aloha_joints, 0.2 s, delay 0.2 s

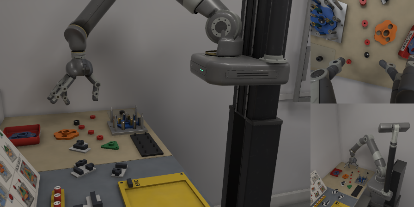R joints 31 47 15 94 -29 48 -43, 608 -206 125, -1 0 -100, 93 36 -1, 100, tips 0 -62 176, 30 125 157, 0 61 178, -30 125 157. Torso joints 873. Base. Camera 500 1081 467, -16 -95 -28, -99 16 2
[0.548, 0.825, 0.256, 1.639, -0.504, 0.845, -0.748, 0.66, 0.000, -0.062, 0.176, 0.030, 0.125, 0.157, 0.000, 0.061, 0.178, -0.030, 0.125, 0.157, 0.873, 0.000, 0.000, 0.000]

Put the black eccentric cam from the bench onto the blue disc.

[0.522, 0.981, 0.239, 1.513, -0.517, 0.796, -0.758, 0.66, 0.000, -0.063, 0.176, 0.030, 0.124, 0.157, 0.000, 0.062, 0.178, -0.030, 0.124, 0.157, 0.873, 0.000, 0.000, 0.000]
